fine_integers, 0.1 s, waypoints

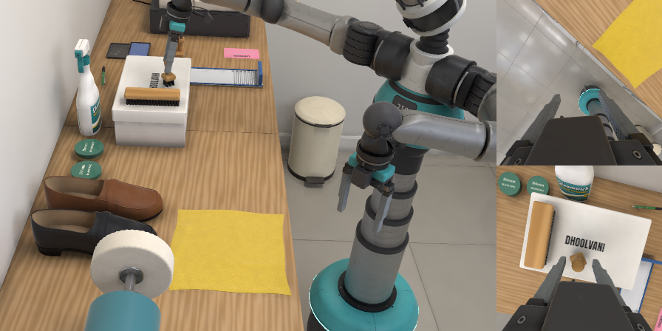R 318 -616 187, 16 -13 -98, -61 -79 0, 52. L 461 138 199, 1 0 -100, 1 -100 0, 75. Camera 1314 557 999, -61 -52 -60, -68 73 7
31796,-61645,18689,28937,-9950,3008,5194,46063,13801,19861,-31398,-192,-86,7471

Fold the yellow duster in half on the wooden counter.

31479,-58520,22684,29384,-8551,2863,2594,47201,13015,18698,-31318,-1166,-376,2571
